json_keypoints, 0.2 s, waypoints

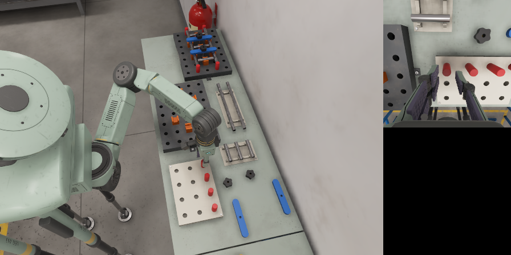R 600 10 87, 0 -1 -100, 0 -100 1, 33. Base. Camera 462 -431 1006, 11 54 -84, 98 -20 0
{"arm": {"points": [600.2, 10.6, 206.5, 599.9, 36.4, 86.3, 600.0, -17.0, 86.7]}, "base": [0.0, 0.0, 0.000]}

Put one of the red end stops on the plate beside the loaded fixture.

{"arm": {"points": [600.2, 10.6, 193.5, 599.9, 36.4, 73.3, 600.0, -17.0, 73.7]}}
